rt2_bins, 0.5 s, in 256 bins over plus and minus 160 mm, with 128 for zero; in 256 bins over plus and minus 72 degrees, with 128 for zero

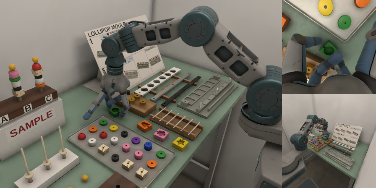R 691 180 876, 0 0 -100, 99 -14 0, 59, tips 0 -39 157, 129 0 133, 0 39 157, 24 0 111. Base. Camera 125 749 1434, 52 -67 -52, -77 -63 4

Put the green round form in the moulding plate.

0 128 128 123 128 128 128 161 128 128 128 128 128 128 128 128 128 128 128 122 128 128 128
